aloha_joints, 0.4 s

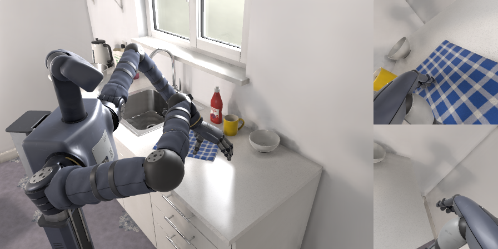R joints 110 9 -89 103 -107 92 -86, 480 71 1175, 0 0 -100, 100 0 0, 96, tips 15 -12 123, 21 106 124, 4 106 125, -13 107 122, -28 104 102. L joints -9 116 -50 103 30 23 55, 353 527 926, 2 0 -100, -90 43 -2, 96, tips 15 8 123, 21 -105 125, 4 -106 125, -13 -107 122, -28 -104 102. Torso joints 754. Camera 498 -744 1789, -11 85 -52, 99 11 -3
[-0.163, 2.020, -0.870, 1.793, 0.526, 0.399, 0.964, 1.00, 0.015, 0.008, 0.123, 0.021, -0.105, 0.125, 0.004, -0.106, 0.125, -0.013, -0.107, 0.122, -0.028, -0.104, 0.102, 1.912, 0.150, -1.551, 1.793, -1.871, 1.612, -1.506, 1.00, 0.015, -0.012, 0.123, 0.021, 0.106, 0.124, 0.004, 0.106, 0.125, -0.013, 0.107, 0.122, -0.028, 0.104, 0.102, 0.754]

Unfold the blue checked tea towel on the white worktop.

[-0.351, 1.995, -0.723, 1.592, 0.362, 0.634, 1.001, 1.00, 0.014, 0.008, 0.123, 0.021, -0.106, 0.124, 0.004, -0.104, 0.125, -0.012, -0.106, 0.122, -0.028, -0.104, 0.102, 1.911, 0.146, -1.551, 1.787, -1.870, 1.611, -1.509, 1.00, 0.015, -0.012, 0.123, 0.021, 0.106, 0.124, 0.004, 0.106, 0.125, -0.013, 0.107, 0.122, -0.028, 0.104, 0.102, 0.754]
